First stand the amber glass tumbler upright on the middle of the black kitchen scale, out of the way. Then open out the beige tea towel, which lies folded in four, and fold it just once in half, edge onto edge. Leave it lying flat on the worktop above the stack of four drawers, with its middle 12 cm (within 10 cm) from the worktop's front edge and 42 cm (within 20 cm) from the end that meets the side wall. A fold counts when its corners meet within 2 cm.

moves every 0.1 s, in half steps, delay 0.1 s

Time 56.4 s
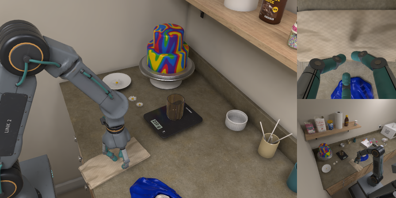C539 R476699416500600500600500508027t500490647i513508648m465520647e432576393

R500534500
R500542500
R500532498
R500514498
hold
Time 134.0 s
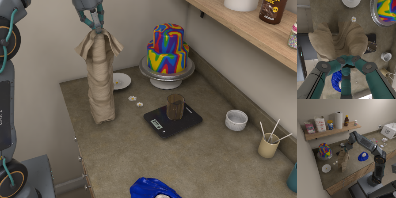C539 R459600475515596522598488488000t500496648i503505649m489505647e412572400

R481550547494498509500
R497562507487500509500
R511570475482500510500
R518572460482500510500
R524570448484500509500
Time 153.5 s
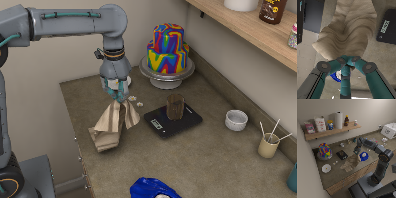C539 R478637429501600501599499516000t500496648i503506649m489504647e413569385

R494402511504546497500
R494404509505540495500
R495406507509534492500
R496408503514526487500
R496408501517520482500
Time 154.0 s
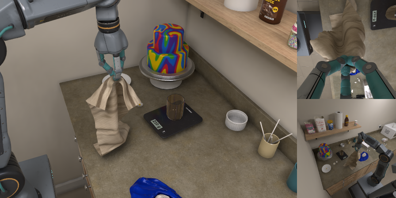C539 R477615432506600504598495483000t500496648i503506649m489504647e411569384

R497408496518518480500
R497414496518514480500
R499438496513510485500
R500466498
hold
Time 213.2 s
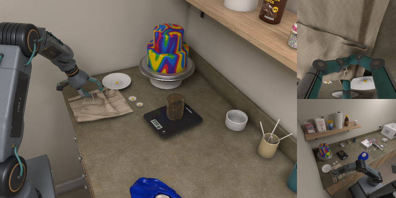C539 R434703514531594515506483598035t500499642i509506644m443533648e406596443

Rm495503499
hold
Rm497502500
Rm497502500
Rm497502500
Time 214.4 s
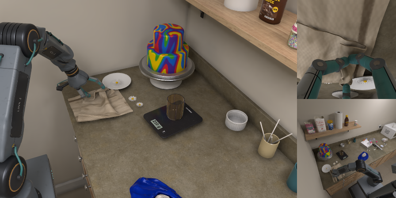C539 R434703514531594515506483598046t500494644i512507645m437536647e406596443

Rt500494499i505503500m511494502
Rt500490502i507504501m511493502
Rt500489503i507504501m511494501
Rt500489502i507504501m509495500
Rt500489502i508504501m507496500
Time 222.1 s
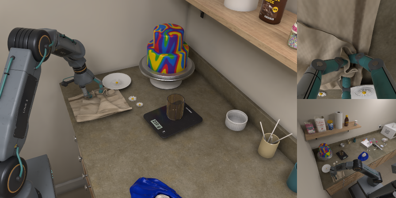C539 R435707519516598507508491599030t500495645i510506647m454527648e412603448

Rm491505499
Rm493504500
Rm495503500
Rm496503500
Rm496503500
Rm496502500
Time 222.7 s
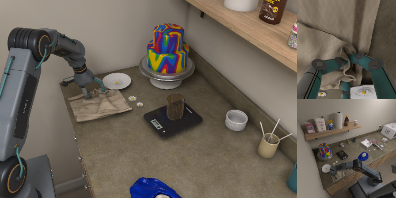C539 R435707519516598507508491599039t500495645i510506647m443533647e412603448

Rm497502500
Rm497502500
Rm497502500
Rm497502500
Rm497502500
Rm497502500
Rm497502500
Rm496502499
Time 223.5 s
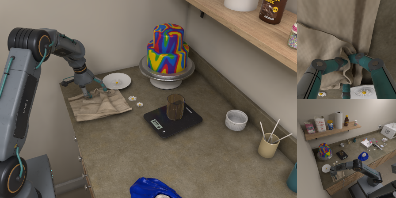C539 R435707519516598507508491599045t500495645i510506647m435537647e412603448

Rm496502499
Rm496502499
Rm497502499
Rm497502499
Rm497502499
hold
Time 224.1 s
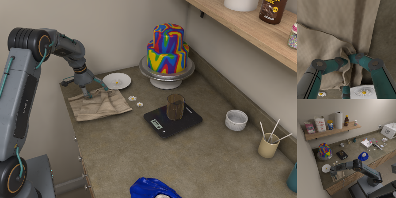C539 R435707519516598507508491599050t500495645i510506647m429541646e412603448

Rm497502499
hold
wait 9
Rm491505495
Rm490506494
Rm490506493
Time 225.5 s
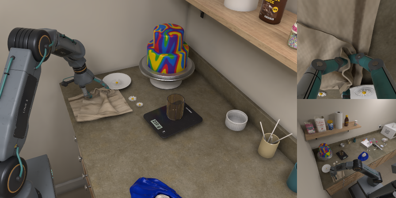C539 R435707519516598507508491599057t500495645i510506647m420546642e412603448

Rm493504495
hold
hold
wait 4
R499472494498500502500
R497446486499500504500
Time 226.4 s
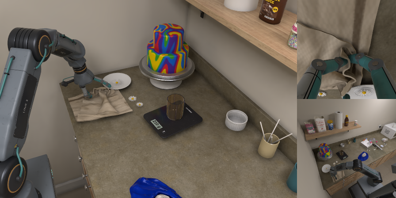C539 R435707519516598507508491599062t500495645i510506647m413550637e412603448

R497422476497500507500
R499416467497500507500
R505412456495500507500
R509410445496500509500
R514408436496500509500
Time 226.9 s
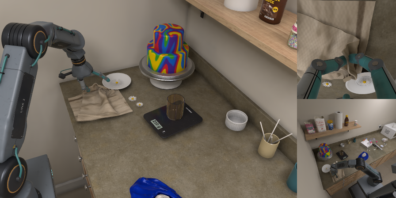C539 R434693514512599506508493599062t500495645i510506647m413550637e412596441

R516410429494500509500
R520416427494500509500
R522424426494500509500
R522436428495500507500
R522444428497500507500
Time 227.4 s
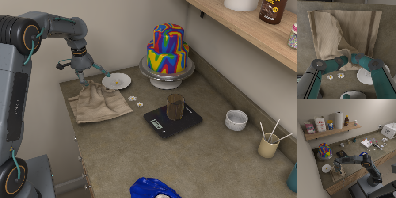C539 R438674499505600503509497600062t500495645i510506647m413550637e413583425

R524452428497500505500
R526456427497500505500
R526460427497500505500
R525462432497500505500
R518472449
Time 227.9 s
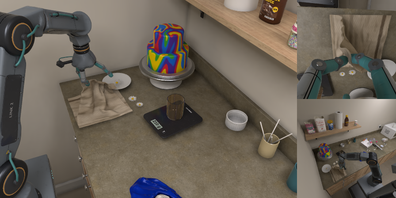C539 R443665484501600501509499600062t500495645i510506647m413550637e413577413

hold
hold
R501498496498500500500
hold
hold
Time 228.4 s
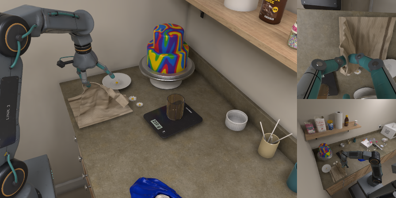C539 R444662480500600500509500600062t500495645i510506647m413550637e413576411

hold
hold
hold
hold
hold
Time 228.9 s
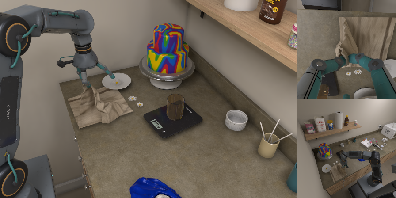C539 R444662480500600500509500600062t500495645i510506647m413550637e413576411

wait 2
R496502503
R478516523491500496500
R459534547482500493500
R442552567478500490500
R438562574478500490500
R438570574480500490500
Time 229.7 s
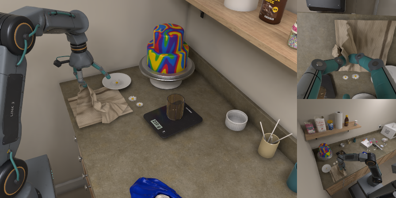C539 R437670489504599489509511599062t500495645i510506647m413550637e412582424

R438574574480500490500
R439580574482500491500
R441582571482500491500
R448580564487500495500
R454574556489500494500
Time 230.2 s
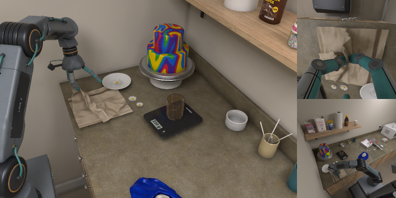C539 R425686504511596475510524596062t500495645i510506647m413550637e407599446

R461570551491500496500
R465568548491500496500
R470566543
R475560536496500499500
R481550528
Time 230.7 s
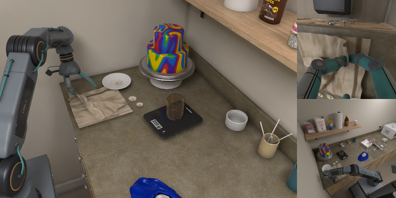C539 R418699513513594469511530595062t500495645i510506647m413550637e404613457

R484542524
R491528514
hold
hold
hold
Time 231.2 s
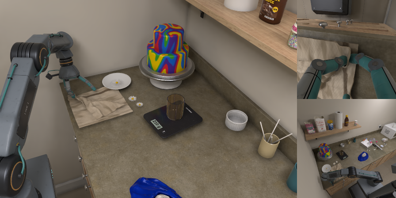C539 R416706517513594468511530595062t500495645i510506647m413550637e402622462

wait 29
Rt500494500i505502500
hold
Rt500493500
Rt500491501i505503499
Rt500490502i505503500
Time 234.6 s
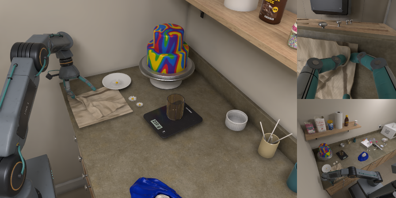C539 R416706517513594469511530595069t500488645i514508647m413550637e402622462

Rt500490502i505503500
Rt500494501i507504501
hold
Ri504502500
hold
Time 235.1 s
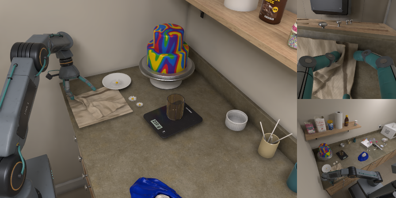C539 R416706517513594469511530595083t500477647i522513647m413550637e402622462

hold
R497488507509500502500
R495476513518500507500
R498458513520500508500
R503448505520500508500
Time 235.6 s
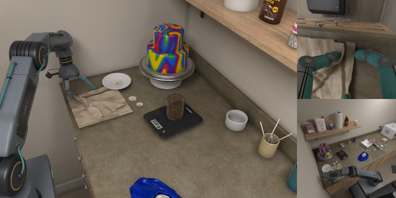C539 R415703519511596475510524597083t500477647i523513647m413550637e403618460

R504456501
hold
R500490498502500502500
hold
hold
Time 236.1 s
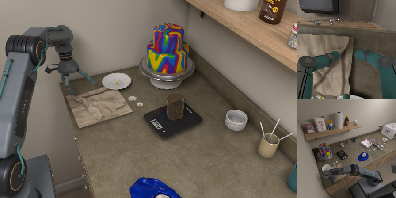C539 R415698520508598481510518598083t500477647i523513647m413550637e404613457

hold
R502498498
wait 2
R505498495500502500500t500497500i503502500m505497503
R529498480506514501500t500472500i522513500m540477511
R558500464511526502500t500460500i532518500m529484510
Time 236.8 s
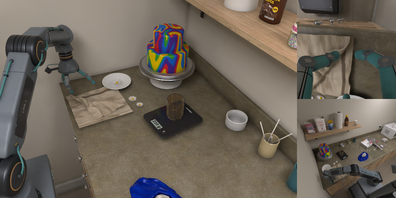C539 R415698519508598481510518598084t500477647i523513647m414549637e404612456

R579500449515538503500t500454500i538522500m512493505
R587500446515542503500t500464499i528516500m489506499
R588500443517542503500t500482500i520512499m488507499
R588500443516542501500t500492500
R588500443516542501500t500496499
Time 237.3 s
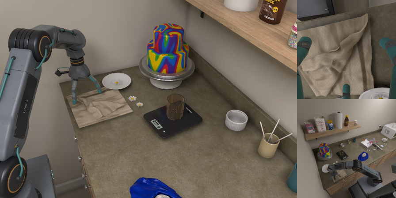C539 R432699510502599490535509593142t500420647i569540647m430540646e415601446

R586502444515542501500
R579510449513536502500t500499499
R570518455511530502500
R558530464
R545538472
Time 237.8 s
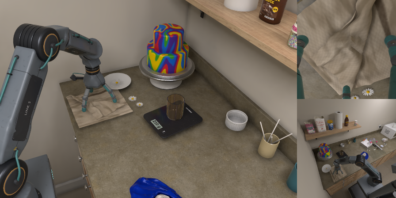C539 R447700500500600498557501582142t500418646i571541647m429541646e422596439

R527538484
R514532489
R507522486
R508512480502500500500
R513506473
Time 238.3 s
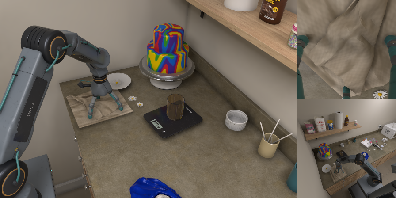C539 R453708496500600499560501580142t500418646i571541647m429541646e427598439

R516500468
R517500464
R515500464
R511500473
hold
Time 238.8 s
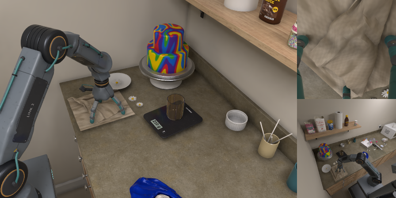C539 R456708490500600500560500580142t500418646i571541647m429541646e428596435

hold
Rt500500501
hold
Rm500499501
Rt500501500
R504500489
R513500473
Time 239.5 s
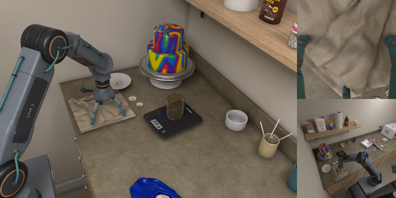C539 R456708489500600500560500580142t500418647i571541647m429541647e428595435

R522500457
R526500446
R529500443
R529500443m501500500
R528500445
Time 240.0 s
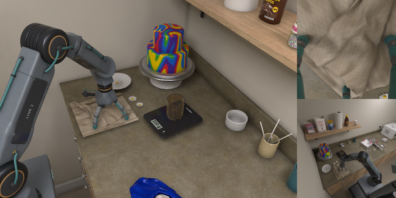C539 R460708482500600500560500580142t500418647i571542647m429541647e430593431

R523500450
R516488460
R509468474
R503460485
R500468492
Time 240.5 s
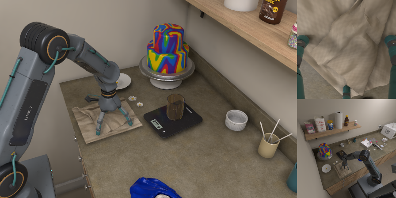C539 R464706472500600500560500580142t500418647i571541647m429541647e431589424

R499484496
hold
hold
hold
R489486478t500512500i489494500m510494500
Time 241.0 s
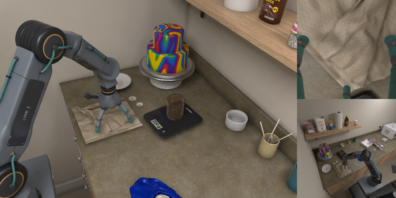C539 R464703472500600500560500580142t500418647i571541647m429541647e431588423

R481476457
R474466440t500510499m509495499
R471466439t500506499i492495499m508495499
R479476455t500506500i491495500m509494500
Rt500505500i491494500m510494500
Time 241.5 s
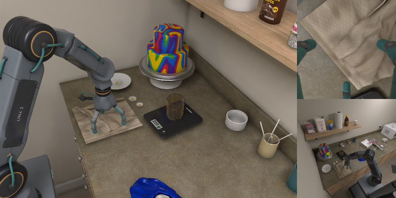C539 R460697462500600501560499580114t500434647i556533647m444532647e426581415

Rt500506500i491494500m510494500
Rt500507500i491494500m510494500
Rt500508500i491495500m510494500
Rt500508500i490494500m510494500
Rt500508500i490494500m510494500
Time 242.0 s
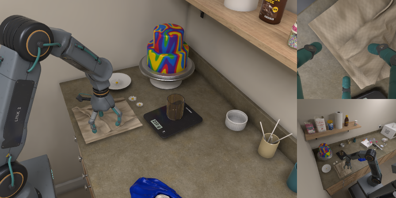C539 R459697461500600500560500580085t500444647i543524647m459523647e426581414

Rt500508500i490494500m511494500
Rt500508500i489494500m511494500
Rt500511500i490494500m505497500
Rt500512500i495497500m505497500
Rt500512500i496498500
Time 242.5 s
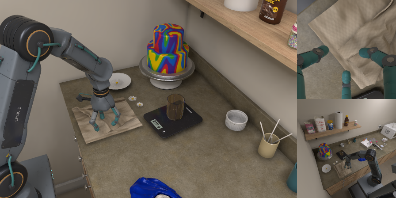C539 R459697461500600500560500580058t500457647i529517647m471517647e426581414

Rt500502500i497499499m502499499
Rt500505499i490495497m510495497
R500506502t500503500i501501500m499501500
R497528513
R496550521i506503501
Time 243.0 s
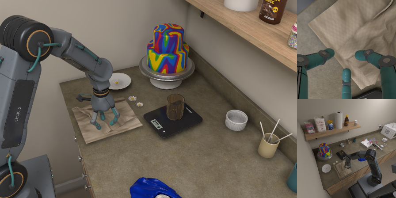C539 R459698462500600500560500580043t500467646i524514646m476514646e426581415

R496556519
R498548511
R498528502
hold
hold
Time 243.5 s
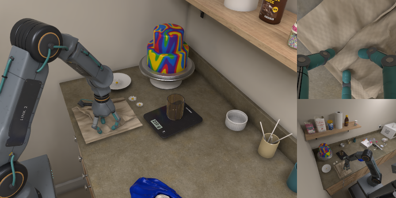C539 R459707465500600500560500580049t500467647i528516647m472516647e429586421

hold
Rt500503500i498499500m502499500
Rt500505500i496498500m504497500
Rt500505500
Rt500505500i496498500m504497500
Rt500505500i496497500m504497500
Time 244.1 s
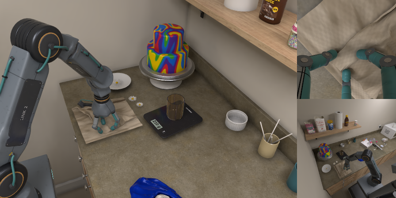C539 R459707465500600500560500580040t500473647i525515647m476514647e429586421

Rt500505500i496497500m505498500
Rt500505500i496497500m505498500
Rt500505500i496498500m505498500
Rt500505500i496498500m505497500
Rt500505500i495498500m505497500
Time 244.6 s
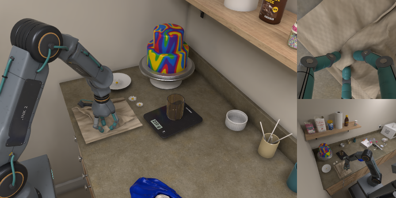C539 R459707465500600500560500580025t500481647i519511647m482511647e429586421

Rt500505500i496498500m505497500
Rt500505500i495497500m505497500
Rt500505500i496497500m505497500
Rt500505500i495497500m505497500
Rt500505500i495497500m505497500
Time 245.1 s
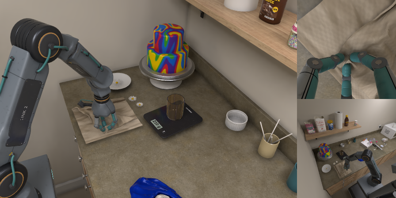C539 R459707465500600500560500580012t500488647i514508647m488507647e429586421

Rt500505500i495497500m505497500
Rt500505500i495497500m506496500
Rt500506500i494497500m506496499
Rt500507499i494497499m507495498
Rt500503499i492496499m503498498
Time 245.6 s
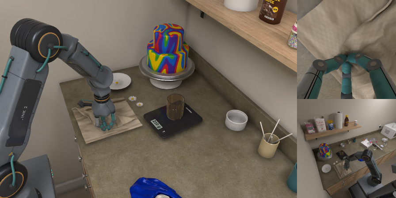C539 R459707465500600500560500580003t500492649i510505649m492505649e429586421

Rt500506497i493497497m507495496
Rt500510495i489494494m512493494
Rt500513494i487493492m514491492
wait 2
R501482504t500513493i485491491m516490491
R502462508t500517491i481489487m520488487
R504446511i480489486m520487486
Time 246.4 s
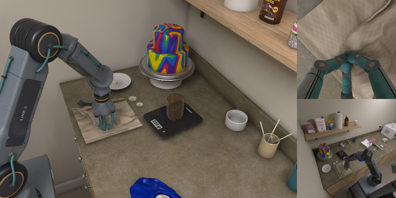C539 R459705465500600500560500580002t500492649i509505649m493505649e428585420

R504442511t500517490
R504458507m520487486
R501476504
hold
hold
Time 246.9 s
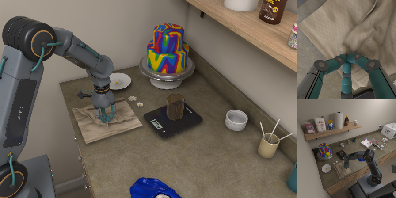C539 R459698467500600500560500580001t500493648i509505649m493505649e426583418

Rt500517491
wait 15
R508478517496500501500
R513460536492500502500
R517450556490500502500
R521454565488500502500
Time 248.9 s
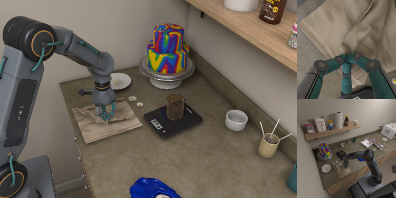C539 R460695470499600498560502580001t500493648i509505649m493505649e426583419

R526466576486500503500
R529478582484500503500
R530496586484500503500
R528512586486500503500
R527528582488500502500
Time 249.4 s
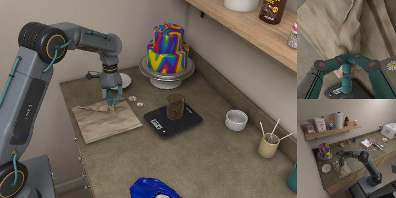C539 R466688487497599487560512579001t500493648i509505649m493505649e432597434

R526540578488500502500
R523548571
R519552563494500501500
R517552552
R514550540
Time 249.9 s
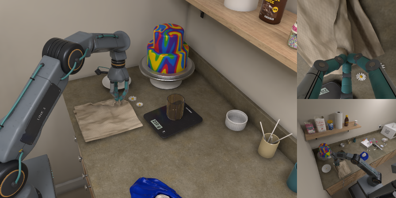C539 R471697502495598480560519578001t500493648i509505649m493505649e438617449

R510544529
R506536519
R504522511
R501510504
R500502500
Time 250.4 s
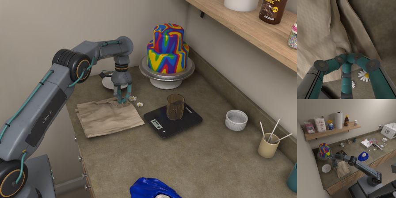C539 R473706508495598480560519578001t500493648i509505649m493505649e439626453

hold
R500498498
hold
Rt500513492i483490489m517489488
Rt500499497i497498495m503498495
Rt500484499i512507498m487507498
Rt500480499i517510499m481510499
Rt500478500i519511500m480511500
